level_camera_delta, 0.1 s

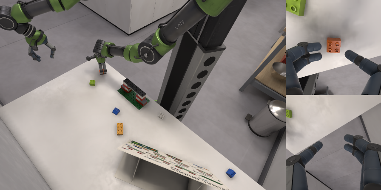R -449 666 712, 1 100 1, -94 1 -35, 46, tips 0 -33 146, 12 31 146, -12 31 146. L -180 835 816, 0 100 0, -34 0 94, 44, tips 0 31 129, 12 -31 130, -12 -30 130. Base. Camera 1629, 9 80 60, 99 -11 0

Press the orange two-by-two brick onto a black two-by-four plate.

R500500500t500500499i500500500m500500500 L500505498500497500481t500488500i500512500m500512500 B500500500
